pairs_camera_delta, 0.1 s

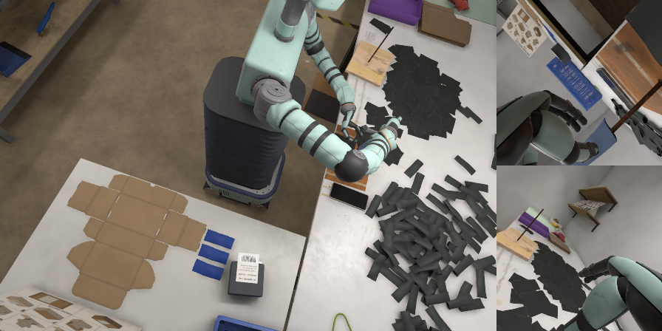R 544 -151 1244, 12 3 99, 72 -69 -7, 81, tips 12 -11 103, 18 88 105, 3 89 106. L 466 -118 1336, 64 76 -12, 75 -59 31, 26, tips 13 -20 104, 18 -59 106, 4 -59 105. Base. Camera 1992, 10 -41 -91

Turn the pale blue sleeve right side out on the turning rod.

R: position x=+0 y=-1 z=+0 rotation rx=+0.1 ry=+0.1 rz=+0.0 thumb thumb_x=+0 thumb_y=-1 thumb_z=+0 index index_x=+0 index_y=+1 index_z=+0 middle middle_x=+0 middle_y=-1 middle_z=+0 | L: position x=+0 y=+0 z=+0 grip=-1 thumb thumb_x=+0 thumb_y=+0 thumb_z=+0 index index_x=+0 index_y=+0 index_z=+0 middle middle_x=+0 middle_y=+1 middle_z=+0
